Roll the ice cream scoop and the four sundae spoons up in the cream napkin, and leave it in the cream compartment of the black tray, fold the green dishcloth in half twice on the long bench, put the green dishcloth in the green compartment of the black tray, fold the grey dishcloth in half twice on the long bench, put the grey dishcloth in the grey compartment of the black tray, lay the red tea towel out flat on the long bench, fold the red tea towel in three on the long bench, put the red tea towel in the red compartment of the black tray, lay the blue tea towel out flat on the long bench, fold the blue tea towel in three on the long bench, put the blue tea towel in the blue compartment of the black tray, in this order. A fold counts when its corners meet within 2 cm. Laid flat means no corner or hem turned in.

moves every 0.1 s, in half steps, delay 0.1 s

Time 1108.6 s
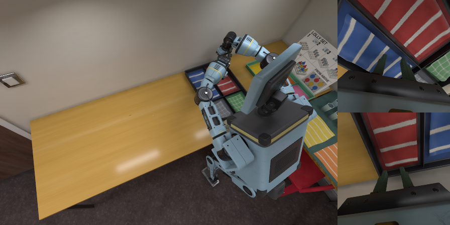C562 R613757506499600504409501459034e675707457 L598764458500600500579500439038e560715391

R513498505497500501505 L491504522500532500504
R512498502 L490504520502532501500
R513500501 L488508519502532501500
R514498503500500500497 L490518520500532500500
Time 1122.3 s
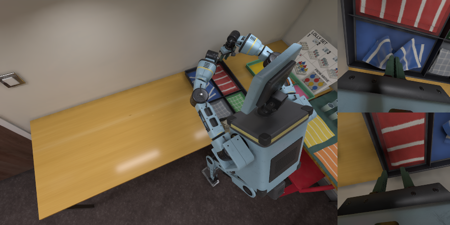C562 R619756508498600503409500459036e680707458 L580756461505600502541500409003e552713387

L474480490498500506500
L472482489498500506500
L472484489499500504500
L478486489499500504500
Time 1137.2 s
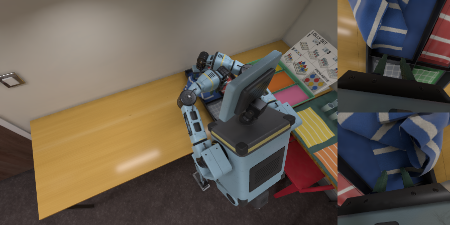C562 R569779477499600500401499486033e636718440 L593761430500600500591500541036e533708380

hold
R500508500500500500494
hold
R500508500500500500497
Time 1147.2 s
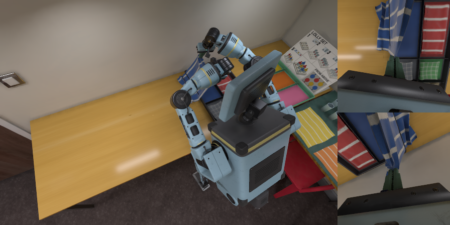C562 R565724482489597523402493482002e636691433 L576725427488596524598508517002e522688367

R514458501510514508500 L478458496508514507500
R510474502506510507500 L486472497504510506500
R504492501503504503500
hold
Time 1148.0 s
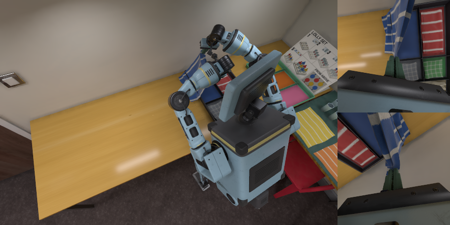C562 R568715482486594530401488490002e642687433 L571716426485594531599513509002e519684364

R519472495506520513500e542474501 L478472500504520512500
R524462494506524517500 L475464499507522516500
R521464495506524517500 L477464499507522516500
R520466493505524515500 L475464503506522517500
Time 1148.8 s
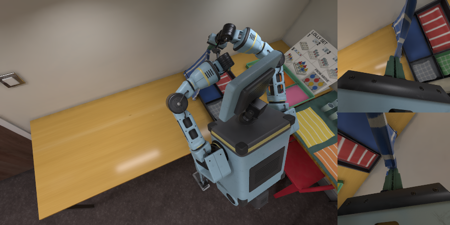C562 R575703479478588543407468517002e657680433 L562704427478588542593532483002e516679358

R521464491504522517500e524504505 L475466503506524517500
R521466491506524517500e522504504 L474464505507522516500e489488479
R520468488507524516500e521498502 L474464505505522515500
R521466485504522517500e523490496 L474462507504522517500
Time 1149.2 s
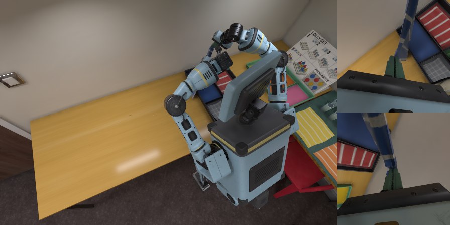C562 R580695477476583550415456531002e662681435 L557696428476583551584544469002e514677354

R518466481504520519500e522496498 L477468510504520519500
R517468483504520519500e518504505 L480470512505518521500
R515468482503520520500e516500502 L480470512505518521500
R514470480503518520500 L478472513503520520500
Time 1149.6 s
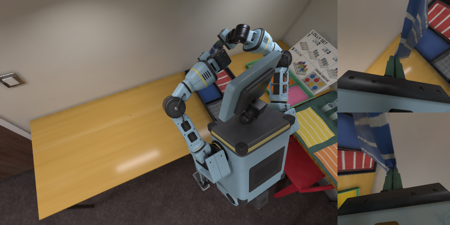C562 R584687473473577557428444542002e667680435 L552688430473578557572556458002e513675351

R513470477503518520500 L475472514503518520500
R511470476503518520500 L479470515503518520500
R511470478503518520500 L481470516502518522500
R512468479503518520500e509498499 L482470514502518522500e497502501
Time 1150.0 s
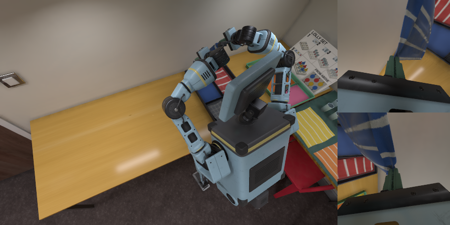C562 R587681469470572563444433549002e671679434 L547682433470572562556567450002e512674349

R511470476502518522500e503504503 L483468515505520521500e495510507
R511472478502520522500e504500500 L481470516505520521500e495508502
R512474479503518520500 L481470516503518520500e499502497
R513476484502514516500 L487474512502514516500
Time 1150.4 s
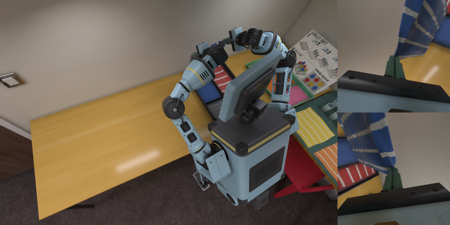C562 R590674464468565568463425555002e673679433 L543676436468565569536575445002e512675350

R511480489502510511500 L493482508502510511500e499504504
R505488493500506506500 L494490504502506507500e498506506
Le499502504
hold
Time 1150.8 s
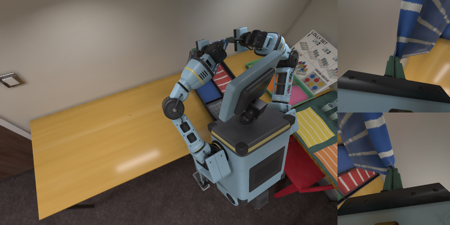C562 R592670461467562572475421556002e674677432 L541671438468562572525579444002e512675350

hold
hold
hold
hold
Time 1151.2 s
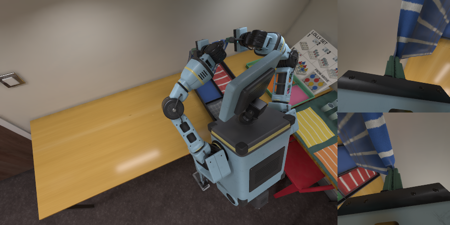C562 R592670461468562572475421556002e674677432 L540671438468561572525579444002e511675350

L500500500
hold
hold
hold
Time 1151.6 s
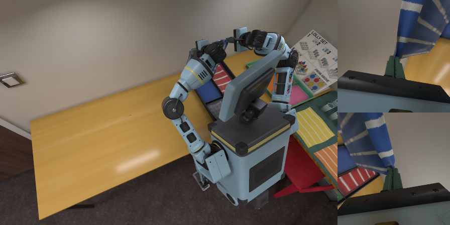C562 R592670461468562572475421556002e674677432 L540671438468561572525579444002e511675350

hold
hold
hold
hold
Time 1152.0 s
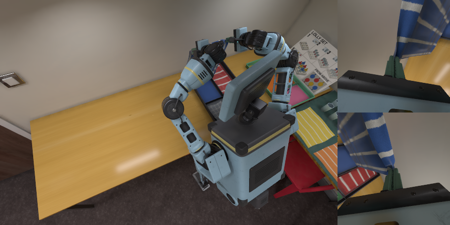C562 R592670461468562572475421556002e674677432 L540671438468561572525579444002e511675350

hold
hold
hold
hold
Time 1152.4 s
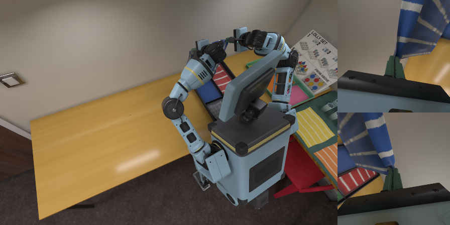C562 R592670461468562572475421556002e674677432 L540671438468561572525579444002e511675350

hold
hold
hold
hold
B499502500
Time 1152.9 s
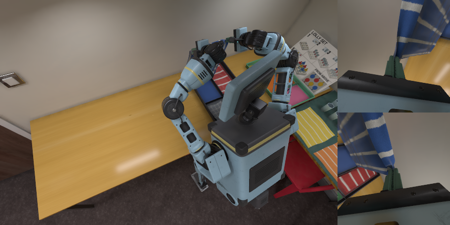C562 R592670461468562572475421556002e674677432 L540671438468561572525579444002e511675350

B499504500
B498507499
B498509499
B497511499
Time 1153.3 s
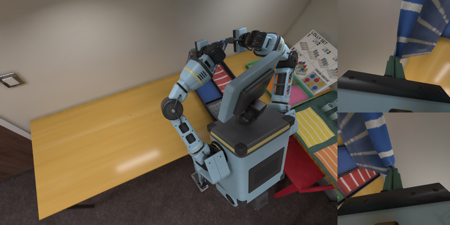C562 R590670460468562572475421557002e673677431 L539671437468561572525579444002e510675349

B496514499
B496516499
B495518499
B495519499
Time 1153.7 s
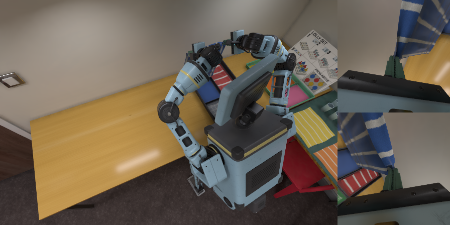C562 R586670455468562572475421556002e669677427 L535671432468561572524579444002e506675345

B494521498
B494524498
B493526498
B493527498
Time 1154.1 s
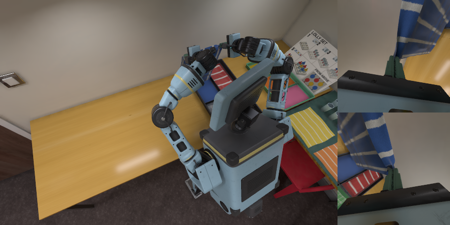C562 R580670449468562572475421557002e663677420 L528671426469561572524579443002e499675339

B492529498
B492530498
B491532498
B491533498
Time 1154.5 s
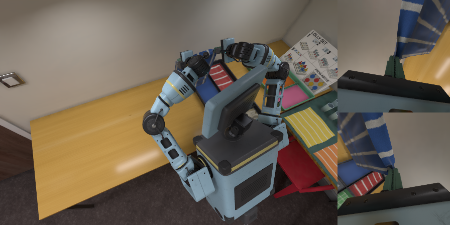C562 R571670440469562572476421557002e654677411 L519671417469561573524579443002e490675331

B491535497
B491536497
B490536497
B490537497
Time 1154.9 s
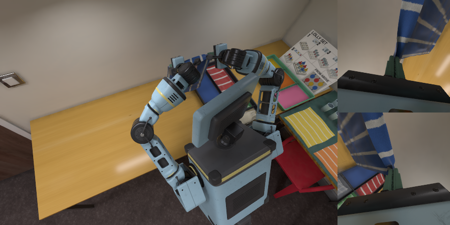C562 R560670429469562572476421557002e643677400 L509671407470561573523579443002e479675321

B490538497
B489539497
B489540497
B489540497
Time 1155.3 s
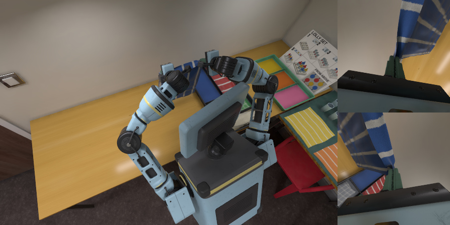C562 R549670418470562573477421557002e632677388 L497672396470562573523579443002e467675310

B489540497
B489541497
B490541497
B490540497
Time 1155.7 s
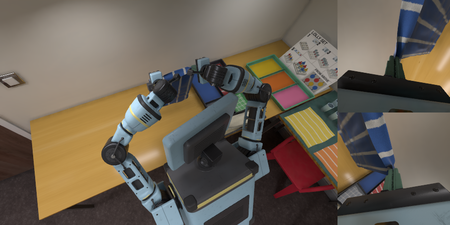C562 R537670405471562573477421557002e619677375 L485671384471561573522579443002e454675299

B489540498
B489539498
B490539497
B490538497
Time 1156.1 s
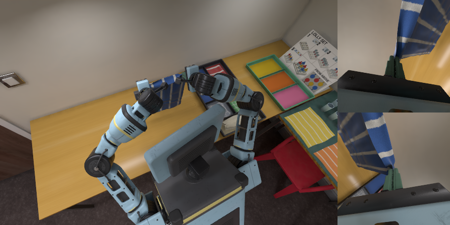C562 R524670393471562573477421558002e607677362 L472671373472561574522579443002e440675288

B490538497
B490537497
B490536497
R502500501 B490535498
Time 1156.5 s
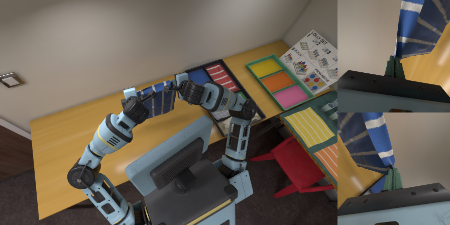C562 R513670383472562573478421558002e595677351 L460671363472561574521579442002e428675278

B491534498
B492532497
B492530497
B492529498
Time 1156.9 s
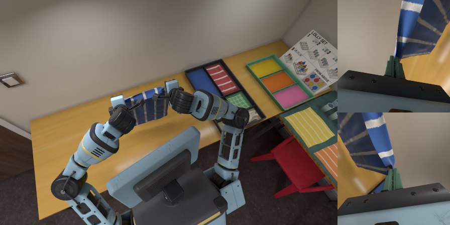C562 R503670373473562574478421558002e584677340 L450671354473561574521579442002e416675269

B492528498
B493526498
B494524498
B494522499
